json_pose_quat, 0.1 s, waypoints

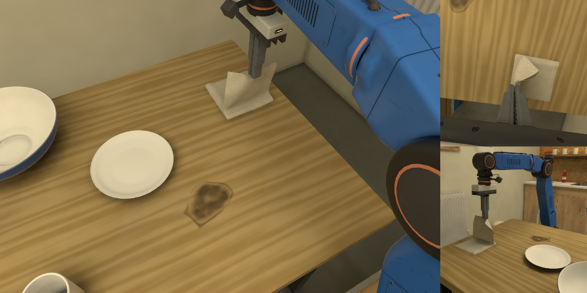R 167 -753 138, 0 -2 -100, 0 -100 2, 2. Camera 520 -246 647, -27 -54 -80, -89 46 -2
{"arm": {"position": [0.167, -0.753, 0.138], "rotation": [0.011, 1.000, 0.001, 0.001], "gripper": 0.002}}

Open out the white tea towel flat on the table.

{"arm": {"position": [0.174, -0.699, 0.136], "rotation": [0.009, 1.000, 0.002, 0.000], "gripper": 0.000}}
